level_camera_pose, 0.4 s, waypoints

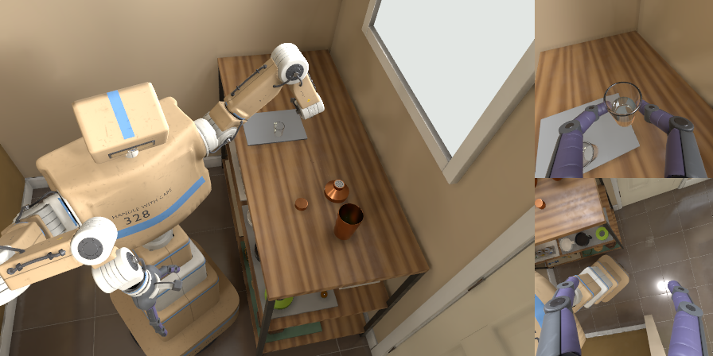R -167 966 334, 29 95 10, -8 13 -99, 126, tips 0 -74 146, 0 74 147. L 229 1131 1209, 12 63 77, 99 -1 -15, 35, tips 0 26 145, 0 -26 146. Base. Camera 2182, 6 81 59, 100 -7 0
R458741333529595510492513401126t500500500i500500500 L557783552512563577599499485035t500500500i500500500 B500500500

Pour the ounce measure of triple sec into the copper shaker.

L566763539530567567592498461020t500484495i500524491
